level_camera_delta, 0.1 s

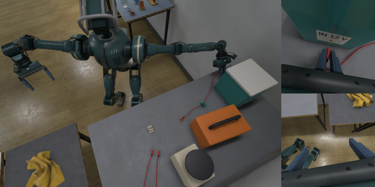R -609 649 441, 23 91 -36, -84 0 -54, 110. L 543 867 613, 24 79 -57, -92 0 -40, 11. Base. Camera 1745, -6 88 48, 100 6 0

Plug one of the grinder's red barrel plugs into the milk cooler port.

L500500501500500500489
